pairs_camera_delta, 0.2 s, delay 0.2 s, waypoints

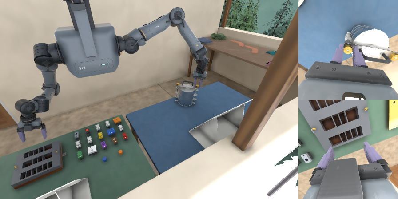R -676 226 868, -8 91 41, -93 7 -35, 94. L 396 -117 1211, 2 80 60, -96 -14 22, 31. Base. Camera 835, -3 -80 -60

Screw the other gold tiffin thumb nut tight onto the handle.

R: position x=+0 y=+0 z=+0 | L: position x=+0 y=+0 z=-1 rotation rx=-0.6 ry=-19.9 rz=-15.1 | base forward=+0 left=+0 turn_left=+0.0
